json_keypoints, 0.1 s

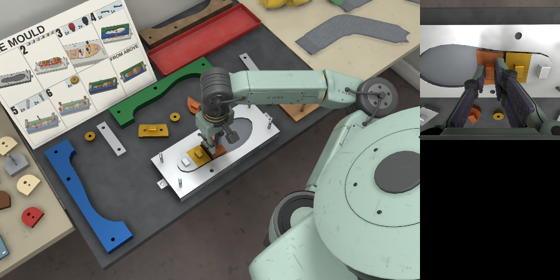R 570 -41 64, 0 0 -100, 1 100 0, 16. Base. Camera 143 312 1038, 39 -31 -87, -60 -80 2
{"arm": {"points": [569.7, -40.4, 183.7, 569.9, -58.6, 63.8, 570.3, -22.9, 63.7]}, "base": [0.0, 0.0, 0.000]}

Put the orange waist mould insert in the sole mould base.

{"arm": {"points": [569.7, -40.3, 182.7, 569.9, -54.2, 62.8, 570.2, -27.3, 62.7]}, "base": [0.0, -0.2, 0.000]}
